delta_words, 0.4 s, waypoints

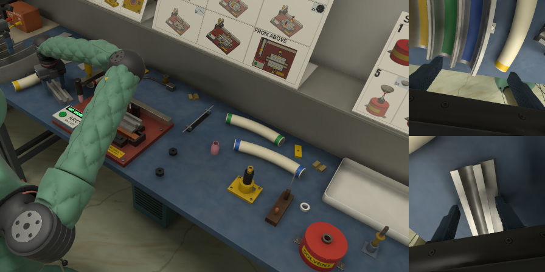R -570 966 1288, 0 100 0, 78 0 63, 60. L -787 825 1376, 0 100 0, 80 0 -61, 110. Camera 992, 6 68 73, 100 -8 0

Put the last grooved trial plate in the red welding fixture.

R left 1 up 1 tipaway 0 close 60 L right 0
